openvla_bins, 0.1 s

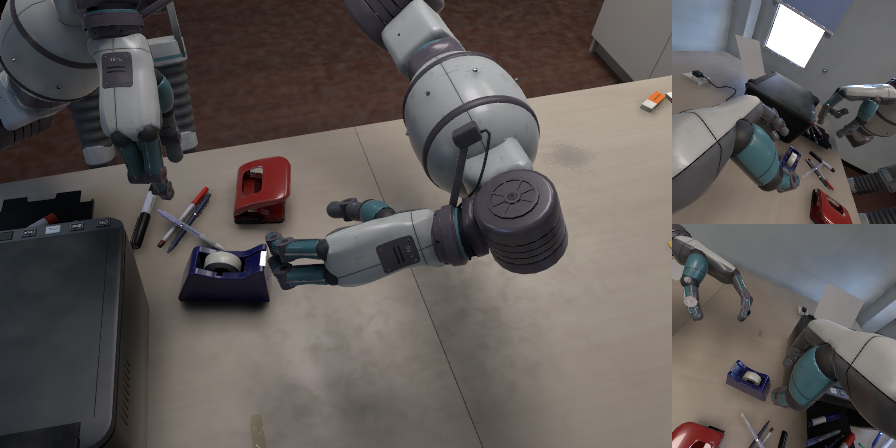R -215 -71 751, 11 62 77, 0 78 -63, 27, tips 22 25 153, 22 91 155, 9 54 93. L -31 7 715, -57 -15 81, 74 -52 42, 70, tips 21 -12 154, 34 -103 155, 9 -103 155. Camera 764, 1 -64 -77

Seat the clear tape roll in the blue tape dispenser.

125 124 127 128 128 128 57 128 128 128 128 128 128 128 128 128 128 128 128 128 128 128 151 128 128 128 128 128 128 128 128 128
